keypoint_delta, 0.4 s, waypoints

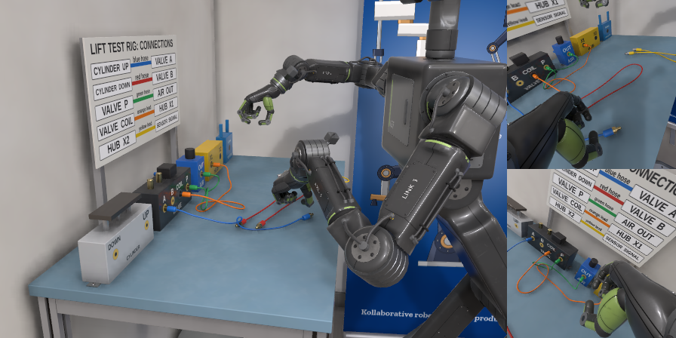R 1 285 1411, -14 97 -21, -99 -14 1, 11, tips 18 29 106, 17 66 108, 6 43 74, -10 40 66, -21 39 60. L 118 436 1136, 28 91 30, 72 0 -69, 10, tips 17 -29 106, 18 -64 108, 6 -43 74, -10 -40 66, -22 -39 60. Base. Camera 487, 0 29 96, 100 0 0

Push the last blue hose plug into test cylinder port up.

R500500499i500500500m500500500l499500499 L506521509507499495502499503t500500500i500500501m500499500r500500500l500500500 B500500500
